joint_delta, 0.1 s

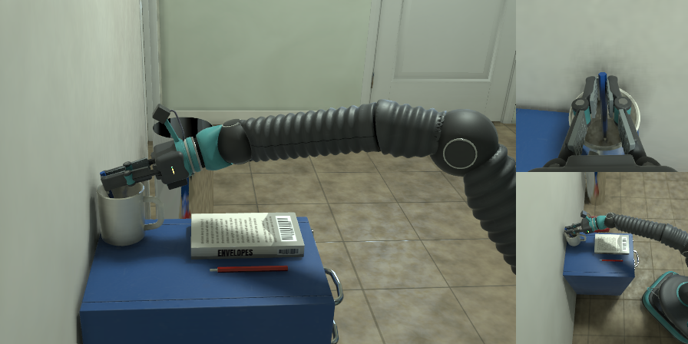R joints -19 33 72 88 32 83, 806 388 119, 59 76 -25, 79 -61 0, 11. Torso joints 80. Camera -9 985 610, 57 -70 -43, -77 -64 3

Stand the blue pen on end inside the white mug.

R500501501503500496496
